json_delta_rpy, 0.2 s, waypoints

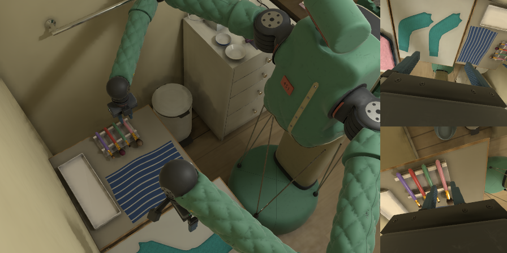R 658 -414 892, 0 0 -100, -100 -1 0, 33. L 738 155 1235, 0 0 -100, 0 -100 0, 110. Base. Camera 908 455 2224, -29 -44 -85, -84 55 0

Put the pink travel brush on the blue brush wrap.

{"right": {"position": {"x": -0.6, "y": 0.8, "z": -11.7}, "rotation": {"roll": 0.0, "pitch": 0.1, "yaw": 0.5}, "grip": 0.32}, "left": {"position": {"x": -0.1, "y": 0.0, "z": 0.0}, "rotation": {"roll": -0.1, "pitch": -0.1, "yaw": 0.0}}, "base": {"forward": 0.2, "left": 0.0, "turn_left": 0.0}}
